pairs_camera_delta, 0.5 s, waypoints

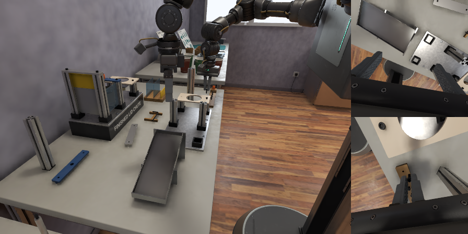R 172 -159 1120, -1 88 47, -95 -16 28, 9. L -19 -85 654, 0 88 47, -1 -47 88, 110. Base. Camera 1301, 1 -88 -47

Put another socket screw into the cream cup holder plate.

R: position x=-97 y=+1 z=-65 rotation rx=+0.0 ry=-9.3 rz=-5.1 grip=-9 | L: position x=-1 y=+1 z=+0
